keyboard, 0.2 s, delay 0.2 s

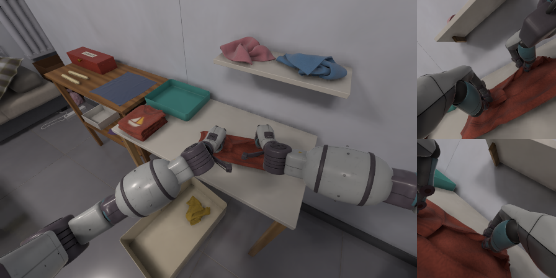R 231 607 527, 7 91 42, 15 -42 89, 0, tips 21 49 154, 30 66 156, 6 62 154. L 47 593 498, 13 91 40, -27 42 -87, 0, tips 16 -53 150, 32 -61 153, 6 -68 156. Base. Head 12 48. Camera 1382, 0 74 67, 100 0 0

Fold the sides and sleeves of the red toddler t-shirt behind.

L> r13 w12 e1
